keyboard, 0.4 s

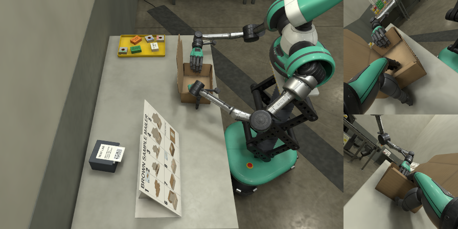R 156 1180 1304, -6 78 -63, -4 -63 -78, 28, tips 16 29 123, 21 74 125, 4 69 125, -13 70 122, -28 80 108. L 137 1193 1089, -1 100 3, -8 3 -100, 96, tips 15 13 123, 21 -106 124, 4 -104 126, -13 -107 122, -28 -105 102. Base. Camera 1208, 0 77 63, 100 0 0

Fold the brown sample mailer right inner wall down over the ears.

R> w1 i6 l1 x28 thumb 4 22 -14 index 0 -13 -5 middle 0 -6 -3 ring 0 -5 -1 L> x8 middle 1 -1 0
